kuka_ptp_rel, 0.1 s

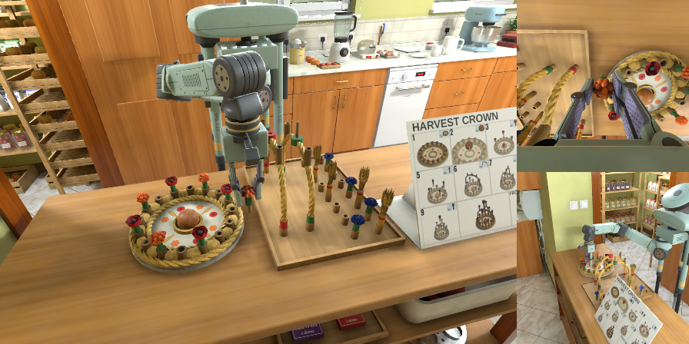R joints 56 110 -81 79 -71 102 27, 771 -129 164, 1 0 -100, 0 -100 0, 30. Torso joints 616. Base. Camera 1245 -202 522, -82 17 -54, 23 97 -4

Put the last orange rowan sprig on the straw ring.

PTP_REL {A1 3.37, A2 -0.42, A3 0.70, A4 3.27, A5 0.19, A6 -0.43, A7 -0.07}
GRIP(26.6)
